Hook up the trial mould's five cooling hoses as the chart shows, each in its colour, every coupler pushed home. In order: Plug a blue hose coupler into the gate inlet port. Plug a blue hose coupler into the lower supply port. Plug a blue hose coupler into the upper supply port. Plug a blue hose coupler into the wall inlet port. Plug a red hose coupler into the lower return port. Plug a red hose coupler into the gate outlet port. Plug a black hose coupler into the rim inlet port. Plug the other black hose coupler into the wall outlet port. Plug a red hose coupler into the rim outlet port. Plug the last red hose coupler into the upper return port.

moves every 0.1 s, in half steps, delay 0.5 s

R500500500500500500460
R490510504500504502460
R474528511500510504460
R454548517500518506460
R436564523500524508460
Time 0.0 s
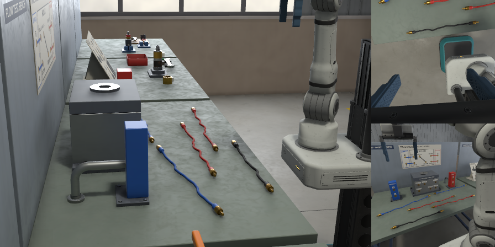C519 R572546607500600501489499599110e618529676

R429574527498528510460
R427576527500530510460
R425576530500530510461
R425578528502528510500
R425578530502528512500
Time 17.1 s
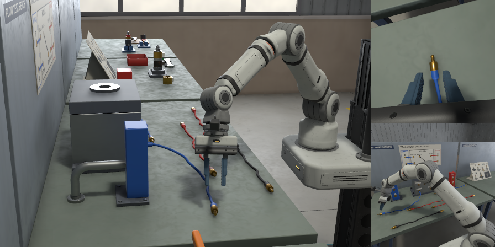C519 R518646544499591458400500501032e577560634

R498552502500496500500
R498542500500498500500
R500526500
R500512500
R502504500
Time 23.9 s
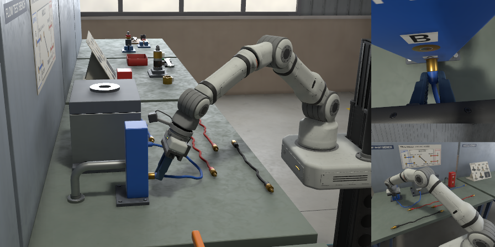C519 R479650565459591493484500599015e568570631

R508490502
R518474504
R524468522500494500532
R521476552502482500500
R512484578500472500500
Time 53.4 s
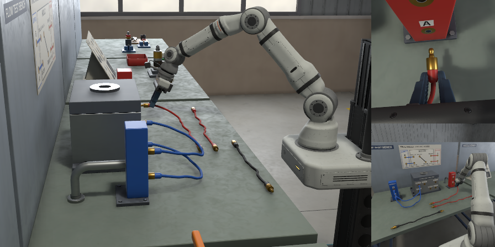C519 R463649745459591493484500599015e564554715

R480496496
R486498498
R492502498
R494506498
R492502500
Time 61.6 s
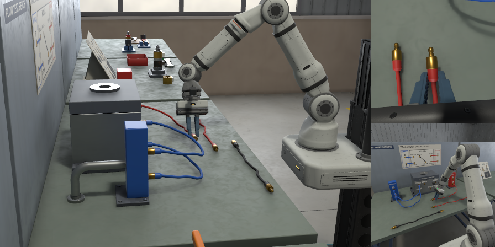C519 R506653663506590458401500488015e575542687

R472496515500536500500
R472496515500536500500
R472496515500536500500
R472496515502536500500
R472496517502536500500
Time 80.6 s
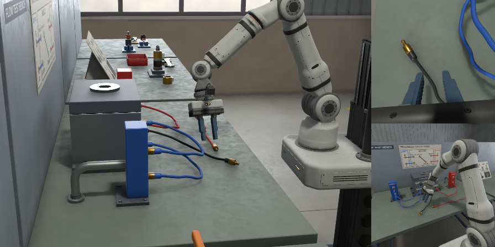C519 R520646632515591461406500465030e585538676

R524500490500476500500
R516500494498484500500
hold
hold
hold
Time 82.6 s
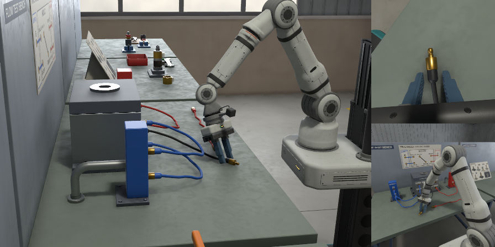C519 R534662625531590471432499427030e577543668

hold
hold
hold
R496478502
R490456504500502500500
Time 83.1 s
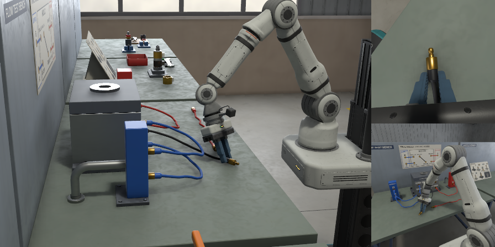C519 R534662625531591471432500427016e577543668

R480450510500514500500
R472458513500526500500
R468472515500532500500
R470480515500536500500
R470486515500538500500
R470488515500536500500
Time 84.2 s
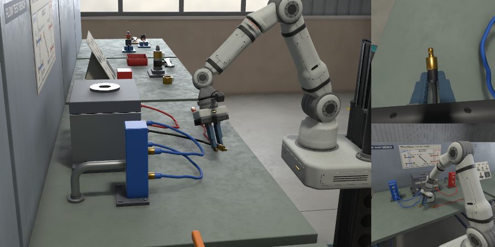C519 R525650630521591463413500450015e582539674

R470486517500536500500
R468486517500538500500
R468486515500538500500
R470486515500536500500
R470486515500536500500
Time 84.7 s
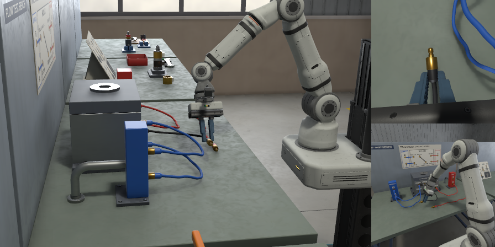C519 R517647633508591458402500482015e585537677

R468486513500536500500
R468486513500536502500
R468488511500536502500
R468488511500536500500
R468486509500536500500
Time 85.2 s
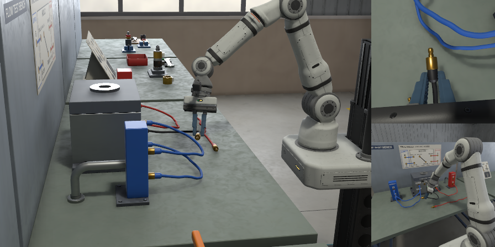C519 R509643638493591458401500516015e587536679

R468486509500536500500
R468486507500538500500
R468488507500538500500
R468488509500536500500
R470486509500536500500
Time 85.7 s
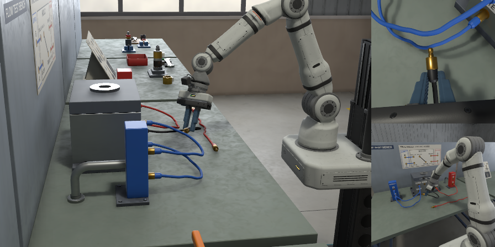C519 R501640641480591463412500548015e589535680

R468486509500536500500
R468486509500536500500
R468486511500538500500
R470486511500538500500
R470486509500536500500
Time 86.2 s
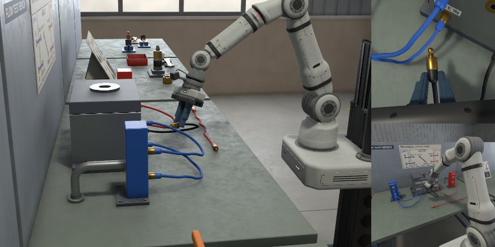C519 R492637643469591472434500575015e588536679

R472488509500534500500
R478490508500528500500
R484492506500520500500
R492496504500510500500
hold
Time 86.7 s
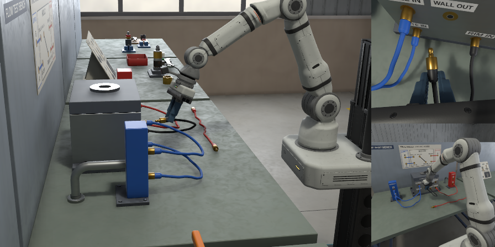C519 R484633646461591484463500593015e586537677

hold
R486498498
R472496497
R468498495
R472498495500502502500
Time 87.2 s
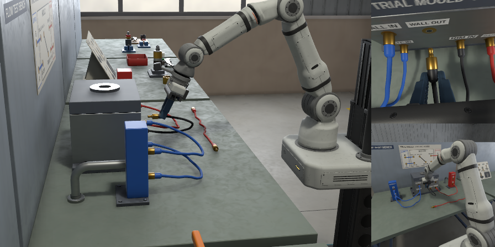C519 R478631647459591493484500599015e584538675

R480498496
R486498498
R492502500
R494504500
R492502500
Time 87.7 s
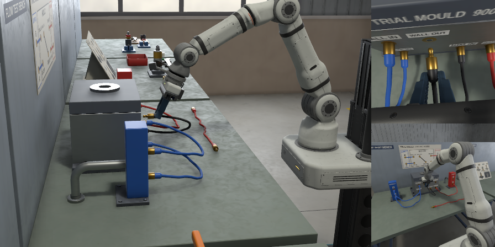C519 R474631647459591493484500599015e580540675

R488498500
R480498498500500500500
R472498497
R470500497
R466500497
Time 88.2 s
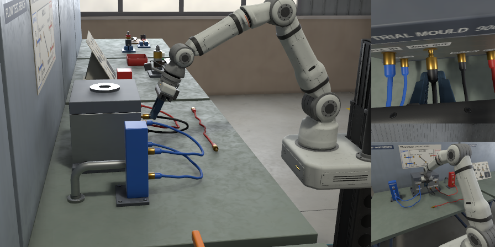C519 R470631646459591493484500599015e577542674

R470500497
R480500498
R490500500
R500500502
R502500502
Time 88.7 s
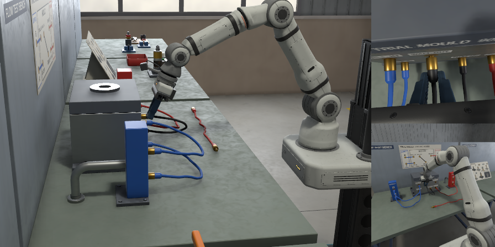C519 R467631646460591493484500599015e574544673

hold
R502498502
hold
R502498502500500500515
hold
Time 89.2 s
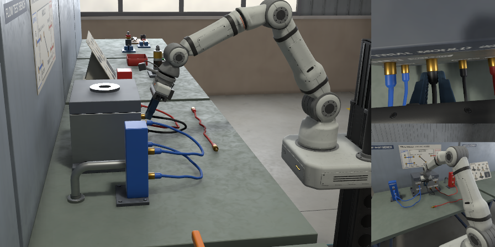C519 R466631645460591493484500599015e574544673

hold
hold
R504498500
R514484504
R526470505500498500500
R538472509500488500500
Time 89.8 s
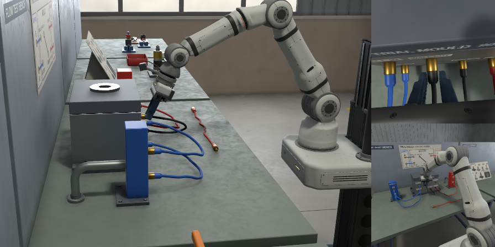C519 R466631646459591493484500599024e574543673

R546484511500476500500
R548496513500468500500
R550500513500464500500
R550504515500464500500
R550504515500464500500
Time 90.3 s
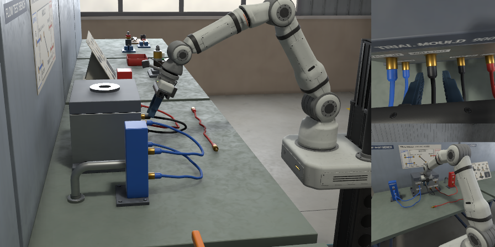C519 R469628646459591493484500599030e578541674

R550502515502464500500
R550504515502464500500
R550508513500464500500
R548510513500464500500
R546514511500464500500
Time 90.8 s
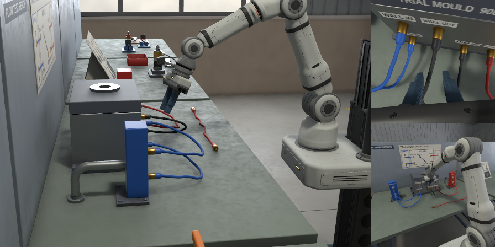C519 R482626650462591481457500590030e588536679

R544518509500464500500
R544522507500462498500
R542526507500462498500
R540526507500464500500
R540528507500464500500
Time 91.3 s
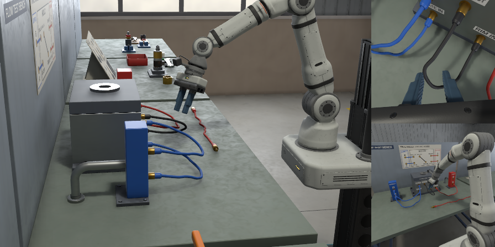C519 R496628653470590470430500571030e596533683

R542528507502464500500
R542528507502464500500
R542526507500464500500
R540526507500464500500
R540528509500464498500
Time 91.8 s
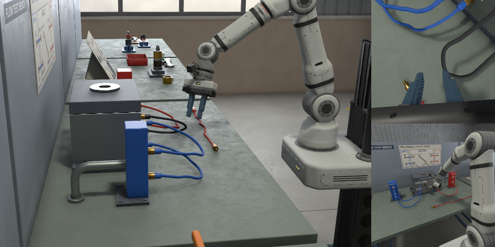C519 R507634655481590461410500543030e597532685

R538526509500466498500
R532520507500474500500
R524514504500482500500
R512506502500490500500
hold
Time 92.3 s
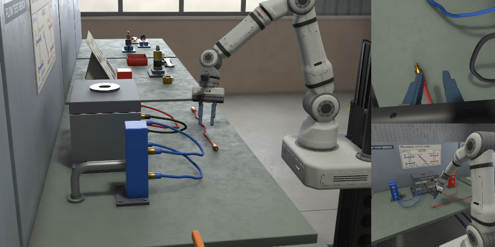C519 R518641657495590458401499511030e596532686

R500500500
hold
R500504500
R500518500500498500500
R498534502500496500500
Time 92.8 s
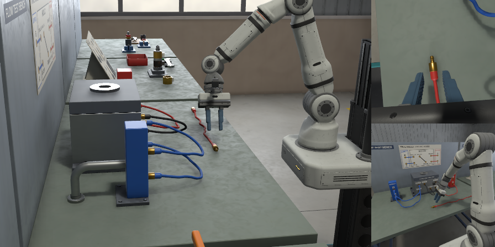C519 R526646658504590457401500490030e595533687

R498550502500496500500
R498556502
R500552502500498500500
R500540500
R500524500
R500512500
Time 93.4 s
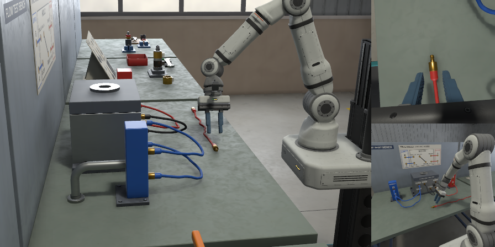C519 R525650658505590457401500488030e592534686

hold
R500502500
R500502500502500500470
hold
hold
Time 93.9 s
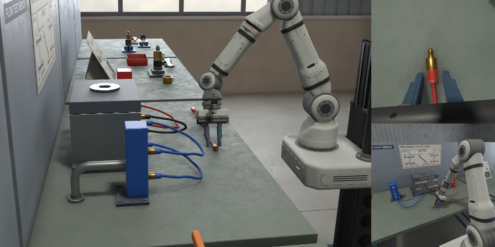C519 R525661659506590457401500486030e583538686

hold
hold
hold
hold
hold
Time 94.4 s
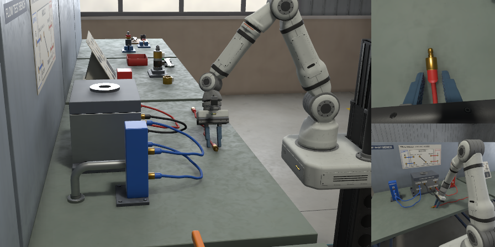C519 R526662659506591458401500486024e582538686

R496478502
R490456506500502500500
R484444518500512500500
R479448530500526500500
R477456538500534500500
R477466540500536500500
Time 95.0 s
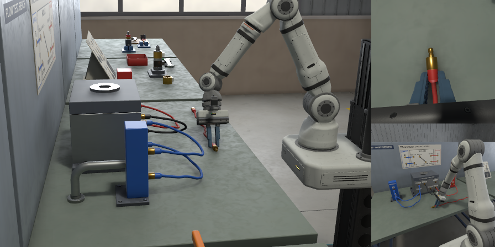C519 R525662659506591458401500486015e582538686

R475472539500536500500
R475472537500536500500
R473474533500536500500
R467476529500536500500
R460478523500536500500
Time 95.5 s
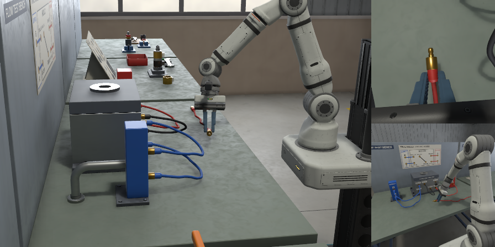C519 R520649666498591458400500506015e591534688

R458482517502536500500
R454484513502538502500
R450484509500538502500
R448484507500536500500
R448486507500536500500
